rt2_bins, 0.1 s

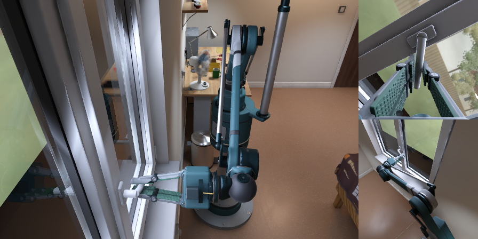R 1041 438 1429, 71 -70 -1, -32 -34 88, 18. Camera 1288 915 2032, -54 -62 -57, -75 66 -2

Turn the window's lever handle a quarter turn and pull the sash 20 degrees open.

0 127 127 131 120 135 128 255
